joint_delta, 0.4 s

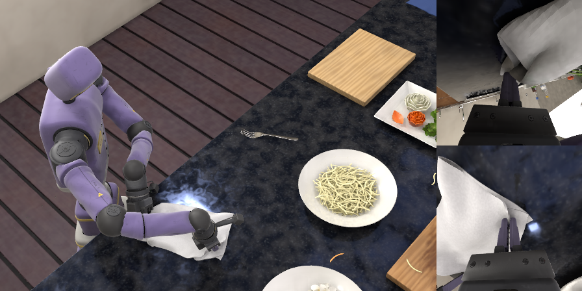R joints 89 61 -100 73 -81 65 -15, 421 -316 18, 16 15 -98, 42 -90 -7, 2. L joints 45 -14 -77 95 35 -74 155, 212 -245 23, 6 -62 -78, 88 -34 34, 0. Torso joints 403. Camera 503 -1168 1440, -3 66 -75, 100 -3 -6

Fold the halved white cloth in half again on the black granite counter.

R511509482541427478551522 L501500500499501500499501
